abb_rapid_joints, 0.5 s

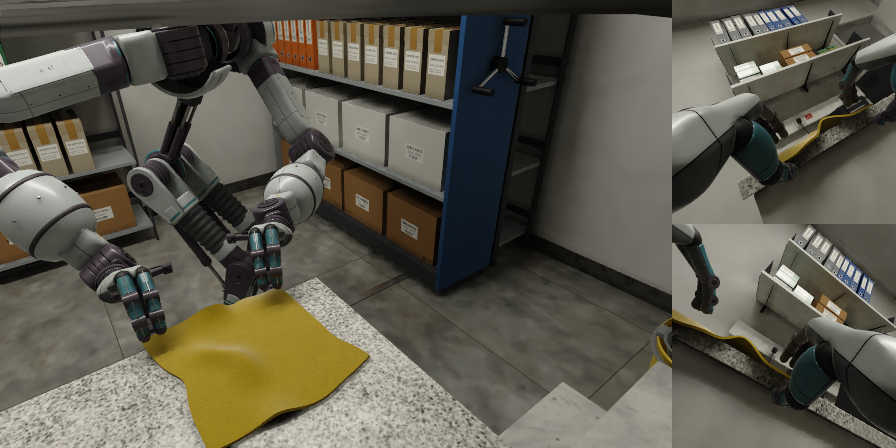R joints 127 135 -140 113 -76 -59 148, 284 -823 865, 63 -64 -44, 31 -31 90, 50, tips 21 23 153, 30 93 155, 6 93 154. L joints 69 -22 -89 71 -66 -22 103, 429 -686 870, 30 -83 -47, -17 44 -88, 50, tips 21 -23 153, 30 -93 155, 6 -93 155. Torso joints 408. Camera 670 -1273 1339, -17 86 -48, 98 18 -3
T_ROB_R: MoveAbsJ [126.6,134.6,-139.8,112.8,-75.6,-58.6,147.9], vmax, fine, tool0;
T_ROB_R: g_MoveTo 49.7;
T_ROB_R: Set_thumb [21.4,22.7,153.0];
T_ROB_R: Set_index [29.6,92.7,154.8];
T_ROB_R: Set_middle [5.5,93.0,154.5];
T_ROB_L: MoveAbsJ [68.6,-22.1,-88.8,71.4,-66.1,-22.1,102.6], vmax, fine, tool0;
T_ROB_L: g_MoveTo 49.7;
T_ROB_L: Set_thumb [21.2,-22.9,153.4];
T_ROB_L: Set_index [29.7,-93.0,154.7];
T_ROB_L: Set_middle [5.9,-93.0,154.5];
Set_torso [408.0];

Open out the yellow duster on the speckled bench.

T_ROB_R: MoveAbsJ [130.1,134.4,-142.8,110.3,-80.2,-63.0,150.0], vmax, fine, tool0;
T_ROB_R: g_MoveTo 49.8;
T_ROB_R: Set_thumb [21.7,22.1,153.3];
T_ROB_R: Set_index [29.6,91.9,154.8];
T_ROB_R: Set_middle [5.6,92.7,154.7];
T_ROB_L: MoveAbsJ [68.7,-22.1,-88.8,71.4,-65.9,-22.1,102.5], vmax, fine, tool0;
T_ROB_L: g_MoveTo 49.0;
T_ROB_L: Set_thumb [21.3,-24.2,153.4];
T_ROB_L: Set_index [29.7,-93.1,154.6];
T_ROB_L: Set_middle [6.0,-93.0,154.5];
